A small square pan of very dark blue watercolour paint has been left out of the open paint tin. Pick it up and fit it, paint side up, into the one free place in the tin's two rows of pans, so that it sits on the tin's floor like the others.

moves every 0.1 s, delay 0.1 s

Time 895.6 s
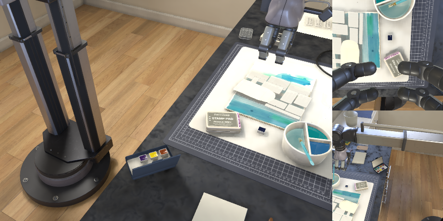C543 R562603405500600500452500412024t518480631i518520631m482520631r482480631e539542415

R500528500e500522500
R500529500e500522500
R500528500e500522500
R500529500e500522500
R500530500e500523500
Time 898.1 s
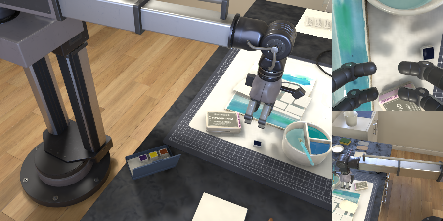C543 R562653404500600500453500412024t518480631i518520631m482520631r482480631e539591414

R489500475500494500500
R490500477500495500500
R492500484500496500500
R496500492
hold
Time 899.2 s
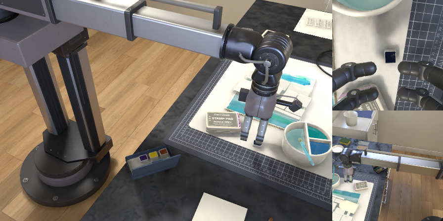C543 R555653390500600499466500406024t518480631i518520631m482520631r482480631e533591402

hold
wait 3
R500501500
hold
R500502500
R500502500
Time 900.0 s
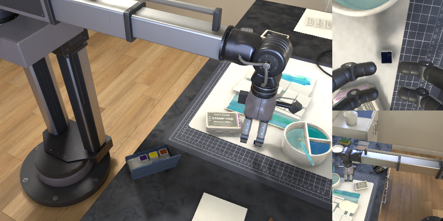C543 R555653389500600500467500406024t518480631i518520631m482520631r482480631e533592401

R500503500
R500503500
R500504500
R500504500
R500504500
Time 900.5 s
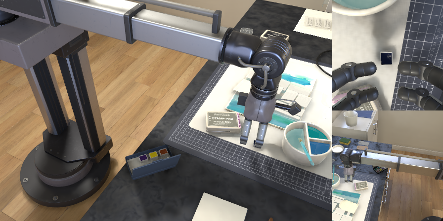C543 R555655389500600500467500406024t518480631i518520631m482520631r482480631e533593401

R500504500
R500505500
R500505500
R500505500
R500505500
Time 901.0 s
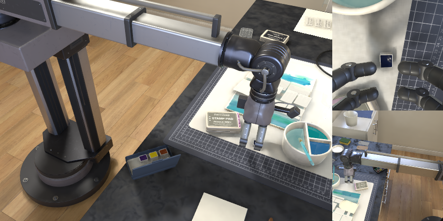C543 R555657389500600500467500406024t518480631i518520631m482520631r482480631e533595401

R500505500
R500505500
R500505500
R500506500
R500506500
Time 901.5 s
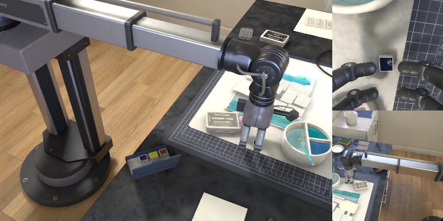C543 R555660389500600500467500406024t518480631i518520631m482520631r482480631e533598401

R500505500
R500505500
R500505500
R500504500
R500504500
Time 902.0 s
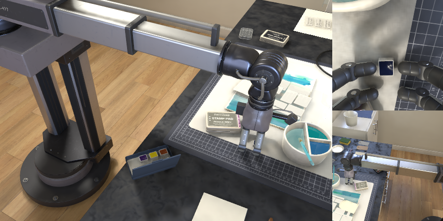C543 R555663389500600500467500406024t518480631i518520631m482520631r482480631e533601401

R500504500
R500500500e500499500
hold
R500499500t500499501r500499501
Rm500501501r500499501
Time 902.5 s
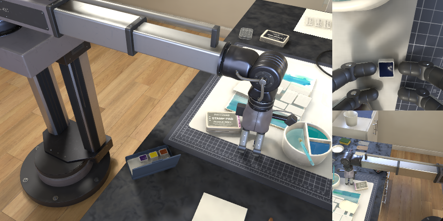C543 R555663389500600500467500406024t518480630i518520630m482520630r482480630e533602401

hold
R500499500
R500497500
R500495500
R500496500
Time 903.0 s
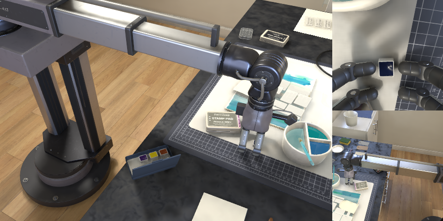C543 R555662390500600500467500406025t518479631i518520631m482521631r482479631e533601402

hold
hold
Rt500506500i500495500m500495500r500505500
hold
Ri500495500m500494500r500506500
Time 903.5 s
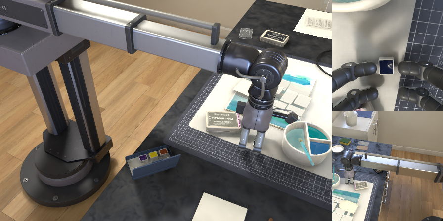C543 R555662390500600500467500406021t518482631i518519631m482519631r482481631e533600402

Rt500503500i500495500m500494500r500506500
Rt500502500i500495500m500494500r500506500
Rt500498500i500500499m500494500r500506500
Ri500501499m500494499r500506499
Rm500494499r500506499
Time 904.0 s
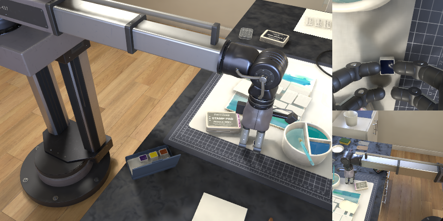C543 R555662389500600500467500406015t518484631i518515631m482511631r482490631e533600401

Rm500495500r500505500
Rt500503499i500497499m500498499r500502499
Rt500503500i500499500m500498500r500502500
Rt500507500i500496501m500497500r500503500
Rt500502500i500499500m500498499r500502499
Rt500503498i500495498m500495497r500505497
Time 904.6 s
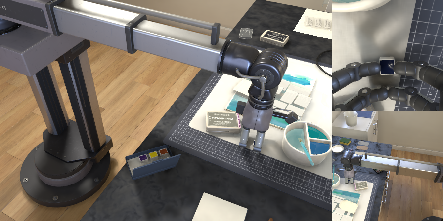C543 R555662390500600500467500406013t518485631i518515631m482507631r482493631e533600402

Rt500503497i500494496m500494495r500506495
Rt500505497i500493497m500493496r500507496
Rt500505498
Ri500494498
hold
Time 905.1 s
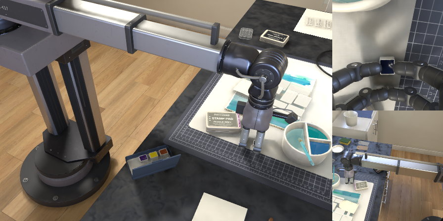C543 R555662390500600500467500406012t518486630i518514630m482506630r482494630e533600402

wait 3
R500498500
R500492500e501492499
R500484500e501484499
R500478500e501479499
R500478500e500478500
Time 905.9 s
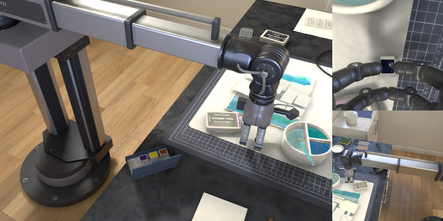C543 R555657390500600500467500406012t518487631i518515631m482506631r482494630e533597402

R500485500e500485500
R500493500e500493500
hold
hold
R488501500500504500500
R474500501500508501500
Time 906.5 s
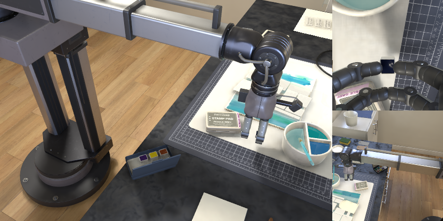C543 R555652390500600500467500406012t518487631i518515631m482506631r482494630e533590402

R459500501499512501500
R451500501499515501500
R446500500499517501500
R446499498499517502500
R447499497499516502500
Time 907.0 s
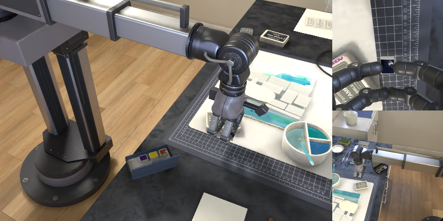C543 R533652390499600499446498416012t518487631i518515631m482506631r482494630e513590403

R446500496499517501500
R446500495499517501500
R447500493499517502500
R446500491499517502500
R447500489499516501500
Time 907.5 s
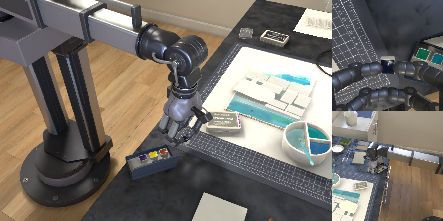C543 R505652387496600498423495437012t518487631i518515631m482506631r482494630e487590403

R447500487499516501500
R450500485498516502500
R461500487498513502500
R473500490499509501500
R486500495
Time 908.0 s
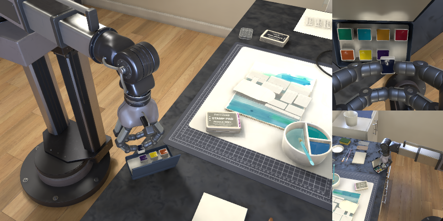C543 R478651380493600497408493461012t518487631i518515631m482506631r482494630e464590398

R496500498500502500500t500503498i500493496
hold
hold
R501500499500498501500
hold
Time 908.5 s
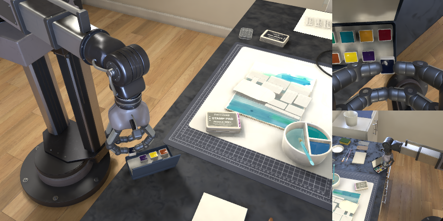C543 R475651378493600497406493466012t518486631i518514630m482506631r482494630e461590397

R501500499
hold
hold
R500501500
R500506500e499506500
R500513500e499513500
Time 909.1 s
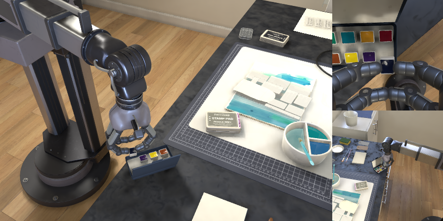C543 R475652378492600497407492464012t518486631i518514630m482506631r482494630e462590397

R500519500e499519500
R500520500e499520500
R500516500e500516500
hold
R500501500
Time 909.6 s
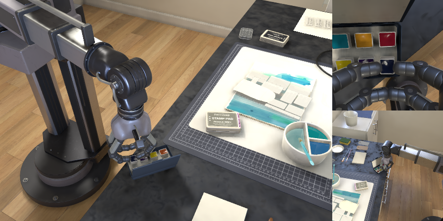C543 R475660378492600497407492464012t518486631i518514630m482506631r482494630e462599397

hold
hold
Rm500494497r500506497
Rt500502500i500497499m500497499r500503499
Rt500499500i500500501m500499500r500501500
Ri500501500m500501500r500499500
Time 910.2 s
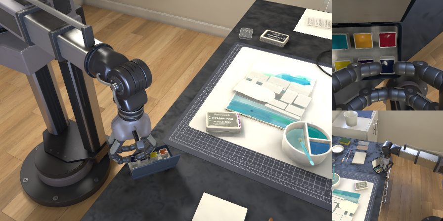C543 R475660378492600497407492464012t518486631i518514630m482506631r482494631e462599397

Rt500498500i500502500m500502500r500498500
Rt500495500i500506500m500508499r500492499
Rt500492500i500509500m500513499r500487499
Rt500495500i500507500
Ri500503500r500492500
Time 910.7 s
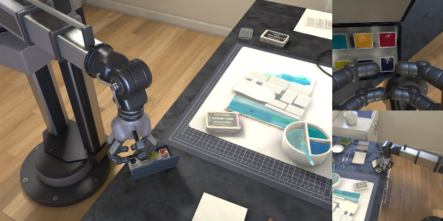C543 R475660378492600497407492464022t518481631i518519631m482513630r482487630e462599397

Ri500499500
Rt500501499
hold
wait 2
R500498500
R500492500e500492500
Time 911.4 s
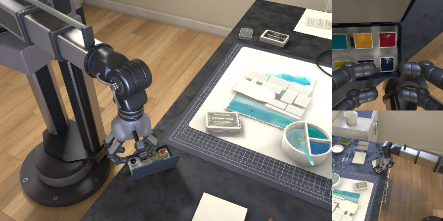C543 R475660378492600497407492464025t518480630i518521631m482520630r482480630e462599397

R500484500e500484500
R500476500e500479500
R500471500e501477501
R500470500e501477501
R500471500e500478500
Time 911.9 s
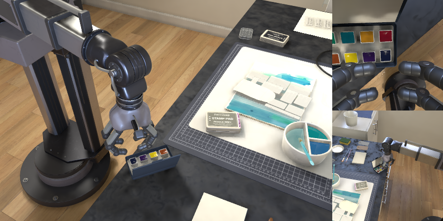C543 R475650378492600497407491464025t518480630i518521631m482520630r482480630e462590397

R500471500e500478500
R500472500e499478500
R500473500e499478500
R500477500e499478500
R500485500e499485500
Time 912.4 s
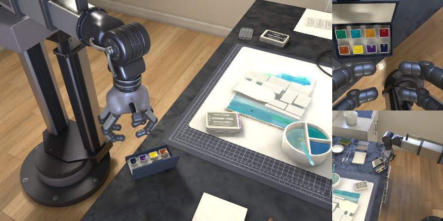C543 R475638378492600497407492464025t518480630i518521631m482520630r482480630e462578397

hold
hold
hold
hold
hold
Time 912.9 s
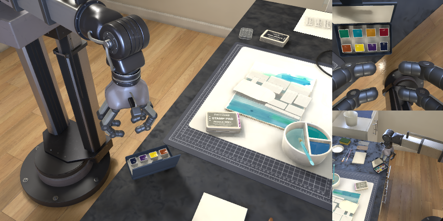C543 R475635378492600497407492464025t518480630i518521631m482520630r482480630e462574397

hold
hold
hold
hold
hold
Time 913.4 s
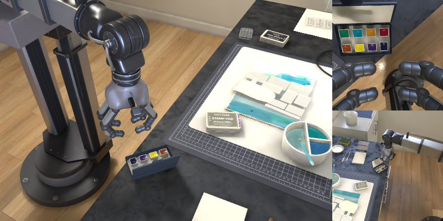C543 R475635378492600497407492464025t518480630i518521631m482520630r482480630e462574397

done
